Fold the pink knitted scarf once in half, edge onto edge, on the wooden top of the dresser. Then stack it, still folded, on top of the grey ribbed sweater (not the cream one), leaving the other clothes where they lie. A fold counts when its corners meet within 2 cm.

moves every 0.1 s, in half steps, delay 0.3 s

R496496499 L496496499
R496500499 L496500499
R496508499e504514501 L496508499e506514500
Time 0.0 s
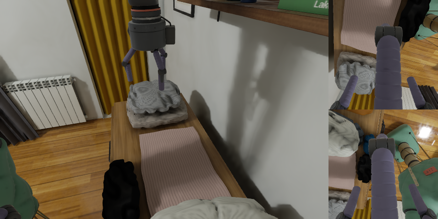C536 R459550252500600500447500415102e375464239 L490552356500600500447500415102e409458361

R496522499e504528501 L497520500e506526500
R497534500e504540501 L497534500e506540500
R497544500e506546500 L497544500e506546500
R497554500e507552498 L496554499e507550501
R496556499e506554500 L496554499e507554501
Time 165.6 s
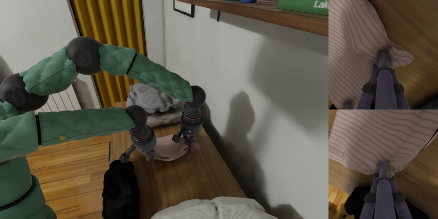C536 R482638365511596524597495476011e405560302 L522638378499600505597502476011e445537365

R482392516522474485500 L463388553499472489500
R482390516522474485500 L462386557499472489500
R481390518522472485500 L462386557499472489500
R480394522522472485500 L461388561498472490500
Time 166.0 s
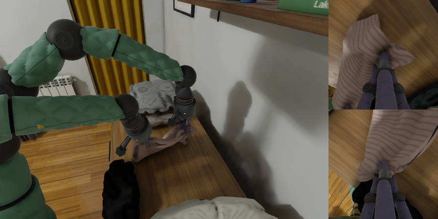C536 R480622368515592536599489488011e401547298 L517621386505600504599496490011e436527367

R480398528526472486500 L458390564495472493500
R479408538531474487500 L452398570493472496500
R477418546536474490500 L449404578490474499500
R473426554539474492500 L445412582489474501500
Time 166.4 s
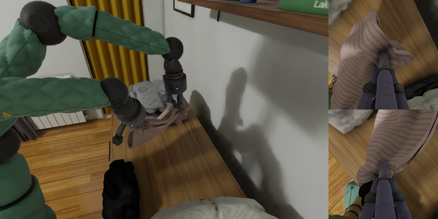C536 R477603372516585550598480502011e396535292 L511601397511599505599489507010e424517369

R472430555541474494500 L443414583489474501500
R472430558541474494500 L443414583486474501500
R472432558541476494500 L442414585486476501500
R470436562542476495500 L439420588486476501500
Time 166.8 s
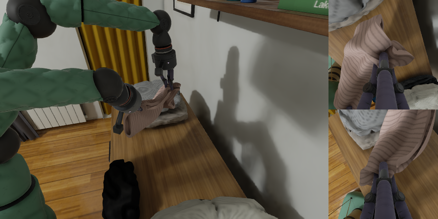C536 R473589380512571569595472512010e394531290 L502585411511599501596489524010e417513371

R468442565545474495500e521530519 L438428589489474501500
R464458573547476496500e523538529 L432448595491474498500
R460476580547478496500 L426466600494472495500
R457490586547478499500 L422482604495472493500
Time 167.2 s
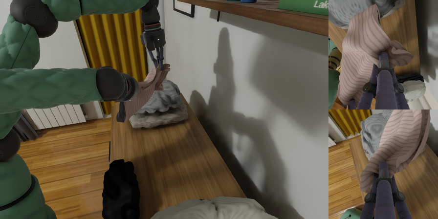C536 R469577391503551586592465518010e394532290 L492570427512599494592492539010e415514376

R456494590547478499500 L419486604497472492500
R456498590548478500500 L420490603497474492500
R458502588547480499500 L423492603497474489500
R464514581541484497500 L434506594495476487500
